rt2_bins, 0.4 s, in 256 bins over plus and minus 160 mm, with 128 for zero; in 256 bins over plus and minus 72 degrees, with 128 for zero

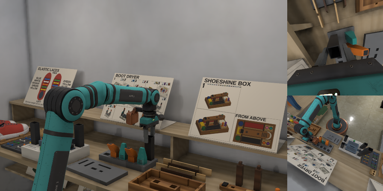R 732 -248 923, 0 1 -100, -94 33 0, 48. Camera -790 -626 1461, 95 25 -19, 26 -97 0

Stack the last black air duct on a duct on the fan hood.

0 128 128 119 128 128 128 143
